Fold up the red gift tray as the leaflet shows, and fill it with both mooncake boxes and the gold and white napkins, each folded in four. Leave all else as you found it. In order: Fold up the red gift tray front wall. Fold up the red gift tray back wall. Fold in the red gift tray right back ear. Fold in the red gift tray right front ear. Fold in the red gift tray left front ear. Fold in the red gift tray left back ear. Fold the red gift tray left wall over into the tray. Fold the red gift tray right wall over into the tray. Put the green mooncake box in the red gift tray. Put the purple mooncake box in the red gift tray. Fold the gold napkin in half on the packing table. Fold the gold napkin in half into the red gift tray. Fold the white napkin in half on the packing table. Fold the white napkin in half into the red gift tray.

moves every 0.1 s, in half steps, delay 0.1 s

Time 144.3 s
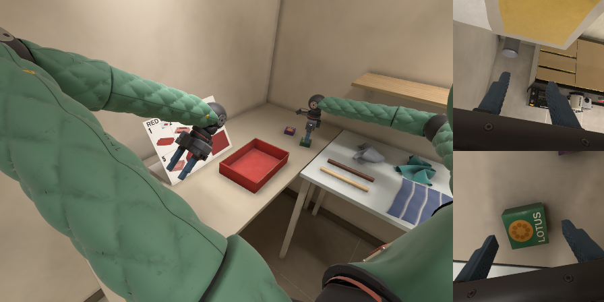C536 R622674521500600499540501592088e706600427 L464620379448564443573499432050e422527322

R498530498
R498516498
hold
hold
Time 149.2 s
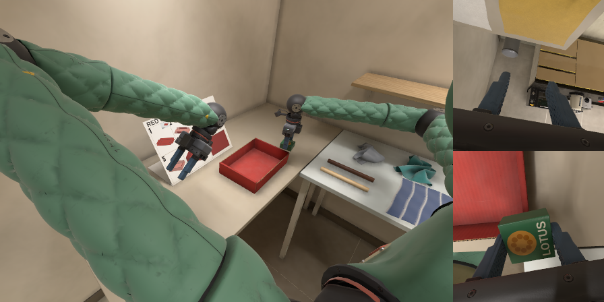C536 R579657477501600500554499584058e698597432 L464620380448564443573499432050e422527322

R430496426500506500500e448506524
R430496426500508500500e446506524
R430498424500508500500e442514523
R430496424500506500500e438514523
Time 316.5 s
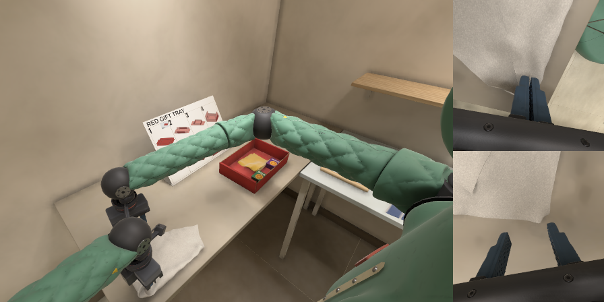C536 R430670362500600500425500434051e539597424 L451672322500600499579499438002e400595211

R505512484500462500500e489514489
R503510484500460500500e483512485
R503514486500462500503
R503524486500476500500
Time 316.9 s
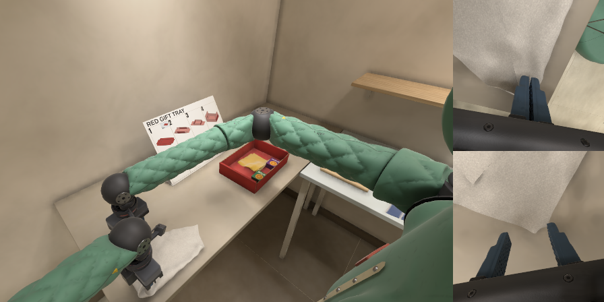C536 R430673359500600500446500416051e538597423 L451672322500600499579499438002e400595211

R507536487
R507534491
R504526496500500502496
R504512498
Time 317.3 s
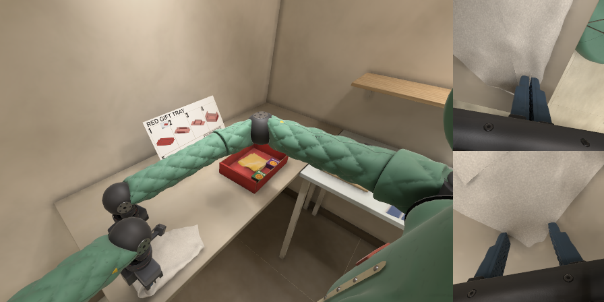C536 R431679356500600500455500411054e537601422 L451672322500600499579499438002e400595211

R504502500500500500500
hold
hold
hold
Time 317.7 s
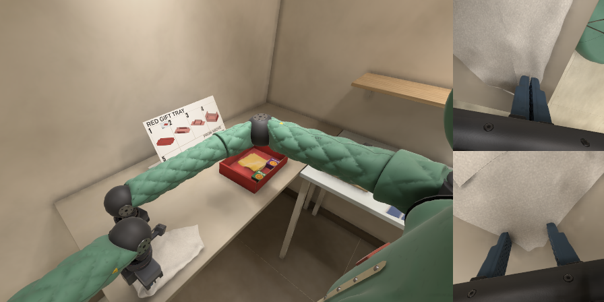C536 R431681356500600500455500410050e537602422 L451672322500600499579499438002e400595211

hold
R502498500500500500490
R502498498500500500490
R502498498500500500490
hold
R502498500500500502492
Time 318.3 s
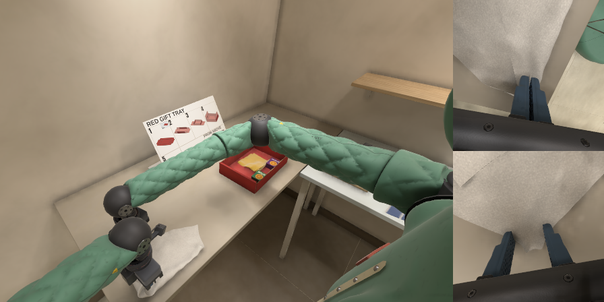C536 R431681356500600500455500411040e537602422 L451672322500600499579499438002e400595211

hold
hold
hold
R502498498500500500491
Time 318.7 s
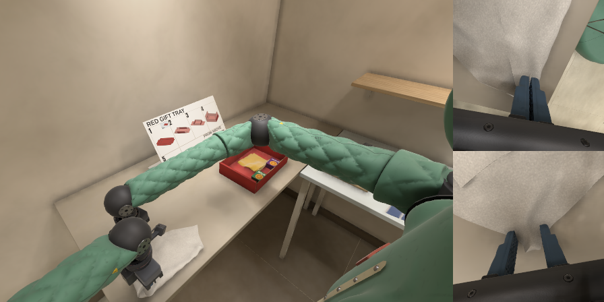C536 R431681356499600500455500410032e537602422 L451672322500600499579499438002e400595211

hold
hold
R504498500
R504498500500500500492
hold
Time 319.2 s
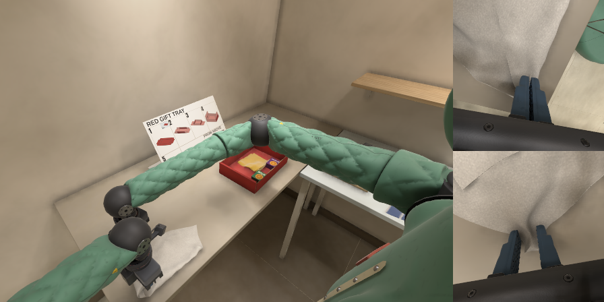C536 R431681356499600500455500410023e537602422 L451672322500600499579499438002e400595211

hold
hold
R502498500500500500493
hold
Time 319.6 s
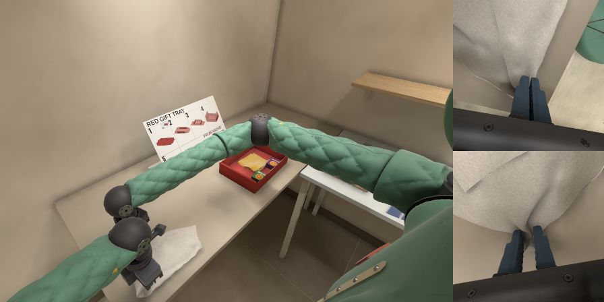C536 R431681356500600500455500410007e537602422 L451672322500600499579499438002e400595211

hold
hold
R502498500500500500495
hold
hold
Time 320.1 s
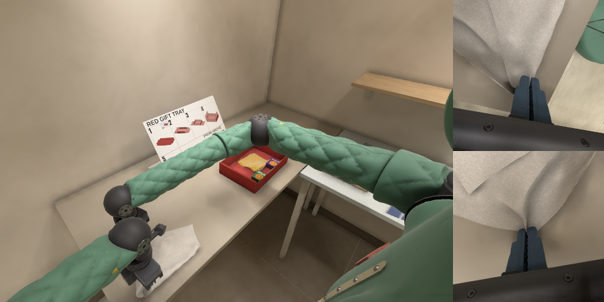C536 R431681356500600500455500410002e537602422 L451672322500600499579499438002e400595211

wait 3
R500468502500502502500 L506470502500498500500
R497438508e494468500 L510442505500496500500
R497420510500504500500e498462502 L513428507500496500500
R497418510500504500500e496462500 L515428507500496500500
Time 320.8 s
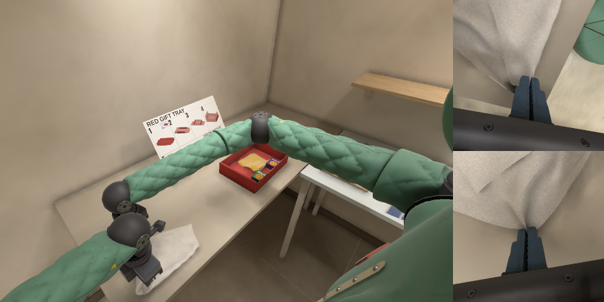C536 R430676357499600500455500411002e537599422 L452667323500600499579499439002e400594211

R497422510500504500500 L513430509500496500500
R497424514 L513432507500496500500
R497424514500504500500 L515432509498494500500
R499424516 L517432511498494500500
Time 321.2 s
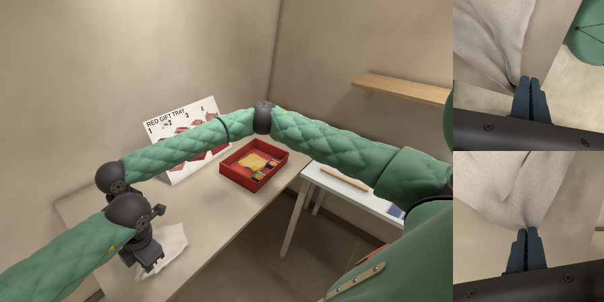C536 R429660359499600500453499412002e538590424 L454653325500600500581500442002e399590213

R499420518502506500500e496486498 L519430514498494500500e494474528
R501424518502506500500e500460498 L521432512500494500500
R500424520502506502500 L523432514500494500500
R500422524 L525432514498494500500
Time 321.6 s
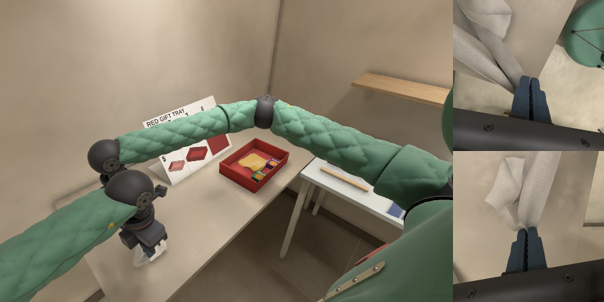C536 R429645361500600499450499413002e539584425 L457640328500600500583500445002e398585218

R500426526502506500500 L525434516498494500500
R498424528 L525434518498494500500
R498426528504506502500e500464496 L525436518498492500500
R498426528504506504500e500464496 L527436516498492500500
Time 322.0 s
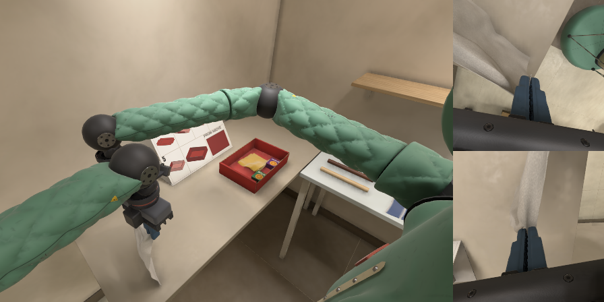C536 R429629365501600498448499415002e541575425 L460627332500600500585500448002e396580225

R500434528504508504500e500468496 L527444512498492500500
R498444526 L525452508
R496458524 L520464504496494498490
R494470522506504502500 L518472499
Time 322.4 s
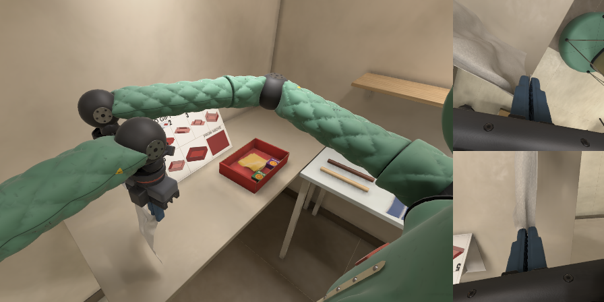C536 R430616368501600498445499417002e543568426 L464615336499600500587501451003e396575233

R495484518
L513492491
hold
hold
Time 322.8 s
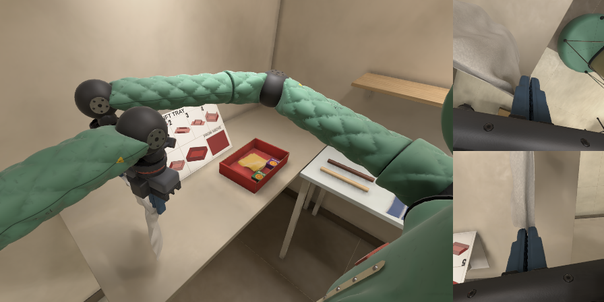C536 R430612369502600498444500417002e543566425 L464612337500600500587500451002e396573235

hold
R493500515
hold
hold
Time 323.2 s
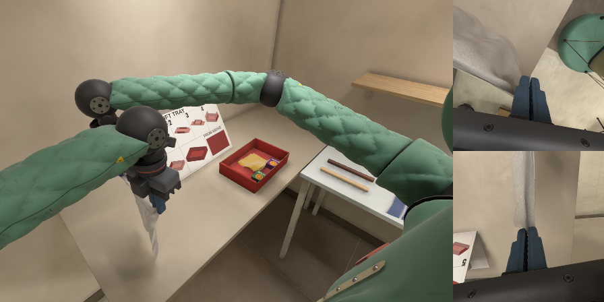C536 R430612369502600498444500417002e543566425 L464612338499600500587501451002e396573235

hold
hold
hold
hold
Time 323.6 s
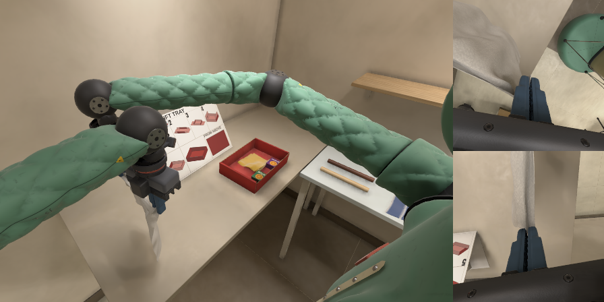C536 R430612369502600498444500417002e543566425 L464612338499600500587501451002e396573235

hold
hold
hold
hold
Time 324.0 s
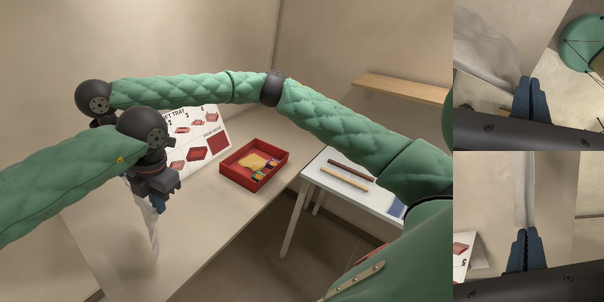C536 R430612369502600498444500417002e543566425 L464612338499600500587501451002e396573235

hold
hold
hold
hold
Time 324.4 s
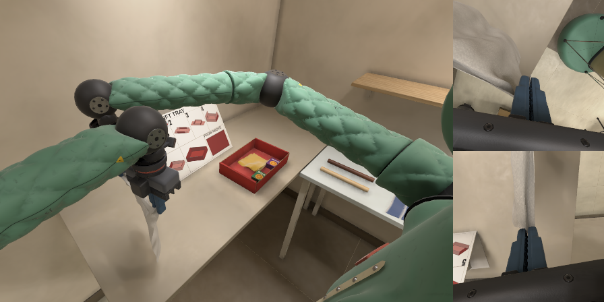C536 R430612369502600498444500417002e543566425 L464612338499600500587501451002e396573235

hold
hold
hold
hold
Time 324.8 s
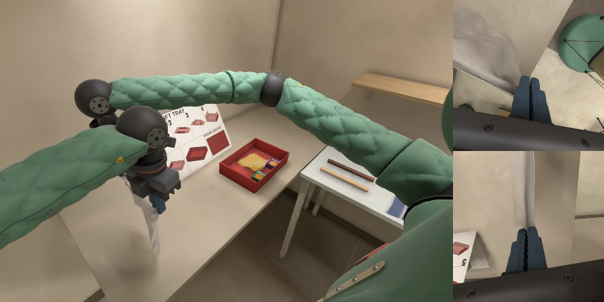C536 R430612369502600498444500417002e543566425 L464612338499600500587501451002e396573235

hold
hold
R505512510 L512512497e500502504
R517526509503502506500 L513524507e497506512
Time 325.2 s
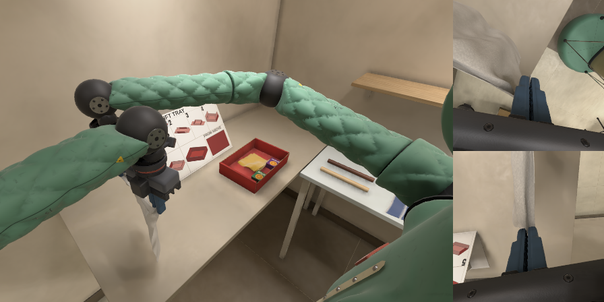C536 R430612369502600498444500417002e543566425 L464612338499600500587501451002e396573235

R524536520499502510500 L523534516494496503500e496510544
R529540533495502512500 L532538527491498507500
R537540543491502513500 L541538537487500511500
R544540550487500513500e566552550 L547538544485500513500
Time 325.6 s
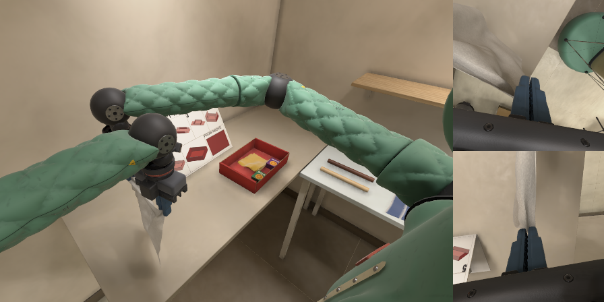C536 R434618371497600497443496418002e549570431 L467618341497600497588501452002e395573243

R548540554485500515500 L552542548485498513500
R550544554487500515500 L556544549485498513500
R550552554489502513500 L556552549487500513500e518510626
R548558556489502513500 L554556549489500511500e524516620
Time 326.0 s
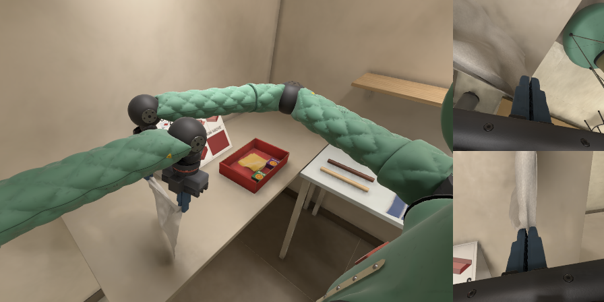C536 R444627381488598487445483419002e565580442 L477627351489598486588504452002e397573269

R550562556489502511500 L554562551489498511500e528522619
R550564556491500511500 L556566551489498509500e538504620
R549566558493500509500 L556566553491500507500e543490614
R549566558493500509500 L554562553493500507500e545504608
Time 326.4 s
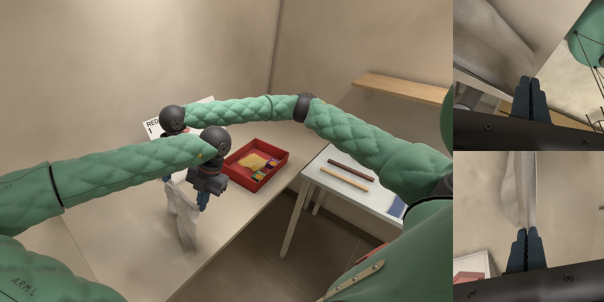C536 R454640392481596479446472420002e582593449 L487640362481596478587506452002e403574293

R552568556495502508500 L554566551494498505500e542530600
R552566556498502506500 L554568549496498504500
R548562556 L552564548
R548566556 L552566548
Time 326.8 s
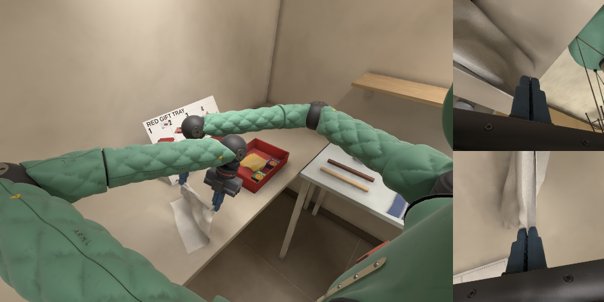C536 R464653403477594475447467422002e598602453 L497653373477594474587508452002e412577313

R546564554e554534504 L552564546
R546562552e550534502 L550562546
R544556550e548528502 L547556544
R542554550 L545552542
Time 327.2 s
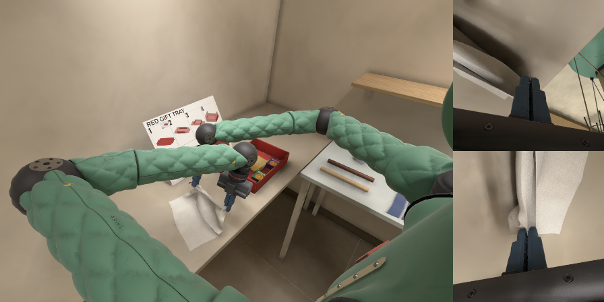C536 R474666414477594475448466422002e610608454 L507666384477594474587508451002e420585327

R535544543 L541542536
R529532537 L536532529
R524520530 L528522522
R518514526 L525514518
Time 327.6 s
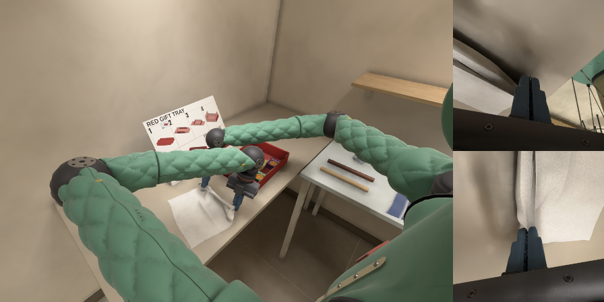C536 R482675423477594475448466422002e619612454 L515674392477594474587508451002e428592337

R509506515 L515506507
hold
hold
hold
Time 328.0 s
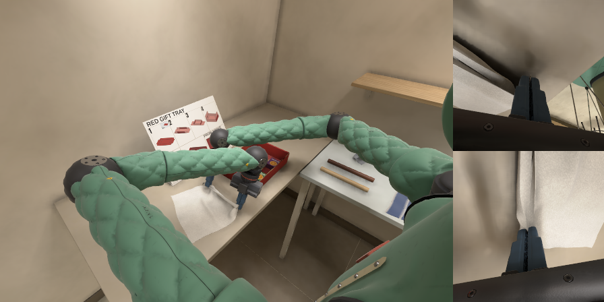C536 R485677426477594475447466422002e623613454 L518676395477594474587508451002e430593340

R496494502500500502520 L502498494500500500520
R498488504500502502530 L504494496500500500530
R502478504 L506482500
R508466505502502500504 L506466504500498500528
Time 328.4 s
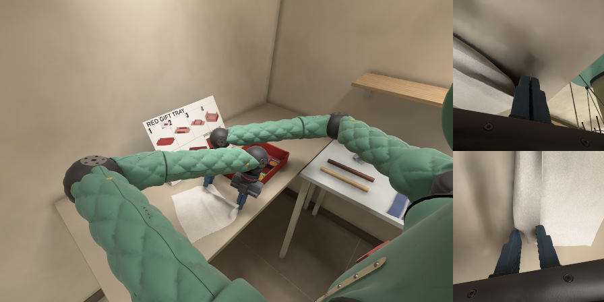C536 R485677426476594474447465422032e623613454 L518676395477594474587508451008e431593340

R507452507500514494500e496474504 L504446498e500472504
R505446508501526488503 L501434490500500500505
R503446508499532486500 L489430483502502498500
R505452508499536486500 L476436476502502496500
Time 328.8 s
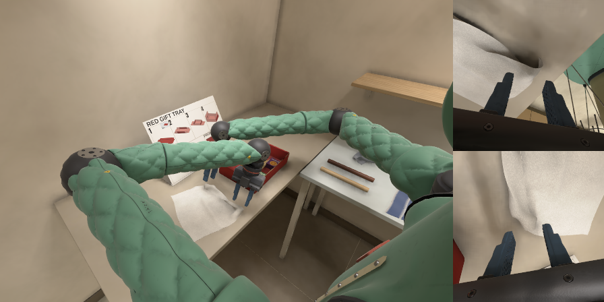C536 R486668428478595477439468427039e624607455 L519667395477594474587508452041e430587340

R509458509499536488500 L460450471504504494500
R509464507501536488504 L449464466507506493504
R512470505501536488500 L443472465509506491500
R512472503501536490500e494482502 L441472465509506489500
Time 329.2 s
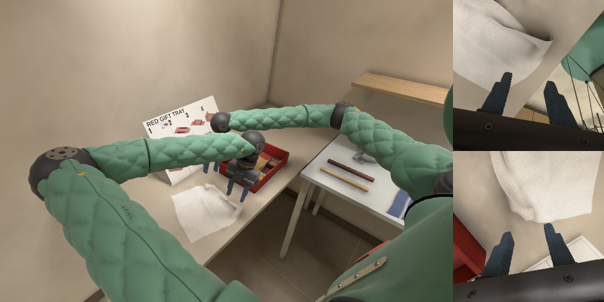C536 R488660431481596482420474446043e624602456 L512657390480595478586506449045e422582330

R516476505501536490500e498480502 L443474465509506491500
R516476505499536490503 L443472465509506491504
R516478505499536490500 L445472465509506491500
R516480503501536490500 L444474467509506491500
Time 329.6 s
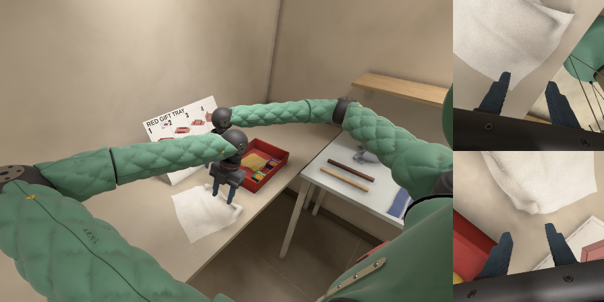C536 R491655432484598486407480468046e625597456 L500651383486598485584504446049e411580313

R516480503501536490500 L441474465509506491500e461500411
R514478503501534490503 L443474465509506491505e463500409
R516480505501536490500 L443472465509506491500e467502409
R516480505501536490500 L445472465509508491500e471508409
